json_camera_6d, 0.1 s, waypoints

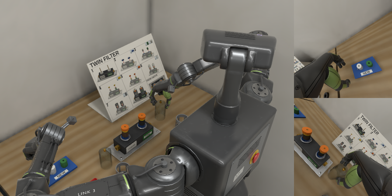R 60 26 1426, -1 78 62, -87 -31 38, 43, tips 15 17 124, 24 75 125, 7 75 125, -10 43 56, -22 42 51. L -370 221 1151, -1 78 62, 84 35 -43, 47, tips 15 -16 124, 24 -78 125, 6 -77 125, -10 -40 66, -22 -39 60. Base. Camera 1862, 1 -78 -62
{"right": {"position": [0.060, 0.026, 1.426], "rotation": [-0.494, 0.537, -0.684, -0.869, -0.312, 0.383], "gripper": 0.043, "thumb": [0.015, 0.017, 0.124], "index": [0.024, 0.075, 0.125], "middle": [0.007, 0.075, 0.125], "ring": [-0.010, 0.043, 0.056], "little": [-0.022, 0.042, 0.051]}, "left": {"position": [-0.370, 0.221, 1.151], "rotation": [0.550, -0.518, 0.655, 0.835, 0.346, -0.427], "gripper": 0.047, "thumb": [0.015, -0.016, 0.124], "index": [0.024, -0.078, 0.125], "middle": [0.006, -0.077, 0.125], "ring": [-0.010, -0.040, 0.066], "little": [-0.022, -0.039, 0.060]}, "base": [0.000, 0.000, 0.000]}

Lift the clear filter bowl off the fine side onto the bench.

{"right": {"position": [0.069, 0.040, 1.447], "rotation": [-0.529, 0.528, -0.664, -0.848, -0.338, 0.407], "gripper": 0.027, "thumb": [0.016, 0.033, 0.121], "index": [0.023, 0.066, 0.124], "middle": [0.006, 0.067, 0.123], "ring": [-0.010, 0.042, 0.056], "little": [-0.021, 0.041, 0.052]}, "left": {"position": [-0.370, 0.221, 1.150], "rotation": [0.556, -0.515, 0.652, 0.831, 0.354, -0.429], "gripper": 0.047, "thumb": [0.015, -0.016, 0.124], "index": [0.024, -0.078, 0.125], "middle": [0.006, -0.077, 0.125], "ring": [-0.010, -0.040, 0.067], "little": [-0.021, -0.039, 0.059]}, "base": [0.000, 0.000, 0.000]}
